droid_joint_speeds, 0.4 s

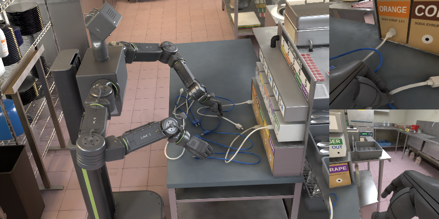R joints 85 93 -95 132 42 -50 110, 469 -335 211, 37 44 -82, 77 -64 0, 18, tips 12 18 105, 13 60 105, 6 37 62, -8 34 55, -18 33 50. L joints 70 39 -101 99 28 -68 148, 570 147 30, 32 -41 -85, -57 -80 18, 0, tips 13 -32 106, 14 -44 106, 5 -38 53, -8 -36 47, -18 -35 43. Torso joints 726. Base. Camera 411 -1484 1178, -6 83 -55, 100 2 -9

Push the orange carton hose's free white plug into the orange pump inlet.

[0.00, 0.00, 0.00, 0.00, 0.00, 0.00, 0.00, 0.78, 0.000, 0.000, 0.000, 0.000, 0.000, 0.000, 0.000, 0.000, 0.000, 0.000, 0.000, 0.000, 0.000, 0.000, 0.000, 0.00, 0.00, 0.00, 0.00, 0.00, 0.00, 0.00, 0.83, -0.004, 0.062, 0.009, -0.010, -0.070, 0.011, 0.000, 0.003, 0.022, 0.000, 0.003, 0.013, -0.001, 0.002, 0.015, 0.000, 0.000, 0.000, 0.000]
